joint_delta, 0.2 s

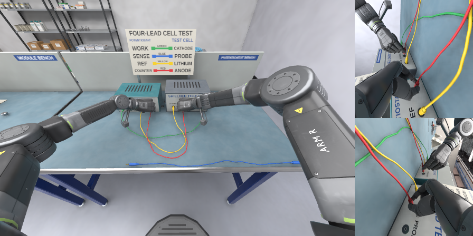R joints 108 10 -146 66 48 14 18, 685 -35 53, 70 3 -72, -4 100 0, 1, tips 15 35 125, 16 58 126, 7 45 63, -10 43 56, -22 42 51. L joints 81 39 -87 71 106 -30 -87, 677 163 53, 69 0 -72, -1 100 0, 2, tips 15 -34 124, 16 -57 126, 6 -45 62, -10 -43 56, -22 -42 51. Torso joints 279. Base. Head 0 40. Camera 105 1 522, 73 0 -68, 0 -100 0

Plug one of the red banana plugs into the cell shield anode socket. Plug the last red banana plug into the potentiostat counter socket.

R497497500488479505522499t501510497i502489496m500500501r500500500l500500500 L499495505489505495492498t501493498i501507498m500500500r500500500l500500500
